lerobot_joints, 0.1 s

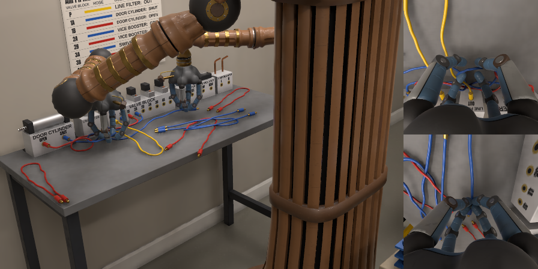R joints 39 59 -90 97 59 -94 110, 664 -124 49, 0 0 -100, 60 -80 0, 2, tips 0 -8 178, 13 4 178, 2 14 174, -13 -2 174. L joints 52 60 -93 99 59 -92 2, 665 244 44, 0 0 -100, -71 70 0, 36, tips 0 27 179, 26 0 179, 1 -29 180, -27 0 179. Torso joints 384. Base. Camera -836 1109 766, 69 -60 -40, -67 -74 -4
{"right_j1.pos": 39.3, "right_j2.pos": 58.7, "right_j3.pos": -89.9, "right_j4.pos": 97.0, "right_j5.pos": 58.8, "right_j6.pos": -93.5, "right_j7.pos": 109.7, "right_grip.pos": 1, "right_thumb_x.pos": 0.0, "right_thumb_y.pos": -7.9, "right_thumb_z.pos": 178.0, "right_index_x.pos": 12.9, "right_index_y.pos": 4.1, "right_index_z.pos": 178.5, "right_middle_x.pos": 1.8, "right_middle_y.pos": 13.7, "right_middle_z.pos": 174.4, "right_ring_x.pos": -12.7, "right_ring_y.pos": -1.6, "right_ring_z.pos": 174.2, "left_j1.pos": 52.1, "left_j2.pos": 59.8, "left_j3.pos": -92.6, "left_j4.pos": 98.9, "left_j5.pos": 59.3, "left_j6.pos": -92.0, "left_j7.pos": 2.3, "left_grip.pos": 19, "left_thumb_x.pos": 0.0, "left_thumb_y.pos": 26.6, "left_thumb_z.pos": 178.8, "left_index_x.pos": 26.5, "left_index_y.pos": 0.0, "left_index_z.pos": 179.0, "left_middle_x.pos": 1.2, "left_middle_y.pos": -29.4, "left_middle_z.pos": 179.7, "left_ring_x.pos": -26.7, "left_ring_y.pos": 0.0, "left_ring_z.pos": 178.9, "t1.pos": 383.9, "forward.pos": 0.0, "left.pos": 0.0, "turn_left.pos": 0.0}

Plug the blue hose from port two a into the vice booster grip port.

{"right_j1.pos": 39.3, "right_j2.pos": 58.7, "right_j3.pos": -89.8, "right_j4.pos": 97.1, "right_j5.pos": 58.8, "right_j6.pos": -93.6, "right_j7.pos": 109.7, "right_grip.pos": 0, "right_thumb_x.pos": 0.0, "right_thumb_y.pos": 4.3, "right_thumb_z.pos": 170.4, "right_index_x.pos": -6.8, "right_index_y.pos": 0.1, "right_index_z.pos": 167.3, "right_middle_x.pos": 0.4, "right_middle_y.pos": 5.2, "right_middle_z.pos": 168.8, "right_ring_x.pos": -3.4, "right_ring_y.pos": -0.5, "right_ring_z.pos": 168.7, "left_j1.pos": 52.6, "left_j2.pos": 61.8, "left_j3.pos": -91.3, "left_j4.pos": 100.6, "left_j5.pos": 61.7, "left_j6.pos": -93.7, "left_j7.pos": 2.6, "left_grip.pos": 19, "left_thumb_x.pos": 0.0, "left_thumb_y.pos": 26.8, "left_thumb_z.pos": 178.5, "left_index_x.pos": 26.3, "left_index_y.pos": 0.0, "left_index_z.pos": 179.0, "left_middle_x.pos": 3.2, "left_middle_y.pos": -30.4, "left_middle_z.pos": 180.7, "left_ring_x.pos": -27.0, "left_ring_y.pos": 0.2, "left_ring_z.pos": 179.0, "t1.pos": 383.1, "forward.pos": 0.0, "left.pos": -0.1, "turn_left.pos": 0.0}
